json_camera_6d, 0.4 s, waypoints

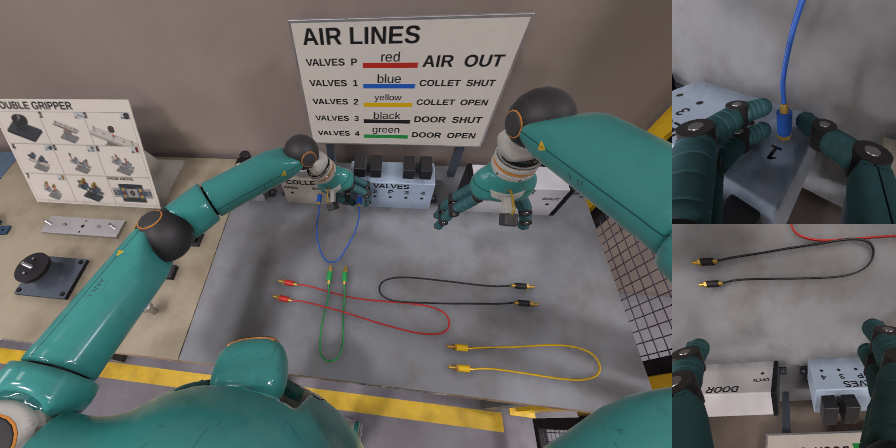R 265 -6 585, 8 52 85, -99 -6 14, 126, tips 0 -75 146, 12 74 147, -12 74 147. L 57 -62 830, 55 36 76, -84 17 52, 20, tips 0 19 145, 12 -18 147, -12 -19 146. Base. Camera 732, -8 -53 -85
{"right": {"position": [0.265, -0.006, 0.585], "rotation": [-0.123, 0.855, -0.504, -0.989, -0.063, 0.135], "gripper": 0.126, "thumb": [0.000, -0.075, 0.146], "index": [0.012, 0.074, 0.147], "middle": [-0.012, 0.074, 0.147]}, "left": {"position": [0.057, -0.062, 0.830], "rotation": [-0.058, 0.917, -0.395, -0.836, 0.171, 0.521], "gripper": 0.020, "thumb": [0.000, 0.019, 0.145], "index": [0.012, -0.018, 0.147], "middle": [-0.012, -0.019, 0.146]}, "base": [0.000, 0.000, 0.000]}

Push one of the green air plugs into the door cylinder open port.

{"right": {"position": [0.265, -0.006, 0.585], "rotation": [-0.123, 0.855, -0.504, -0.989, -0.063, 0.135], "gripper": 0.125, "thumb": [0.000, -0.068, 0.146], "index": [0.012, 0.068, 0.147], "middle": [-0.012, 0.068, 0.147]}, "left": {"position": [0.055, -0.064, 0.825], "rotation": [-0.058, 0.917, -0.395, -0.836, 0.172, 0.521], "gripper": 0.021, "thumb": [0.000, 0.019, 0.145], "index": [0.012, -0.018, 0.146], "middle": [-0.012, -0.018, 0.146]}, "base": [0.000, 0.000, 0.000]}
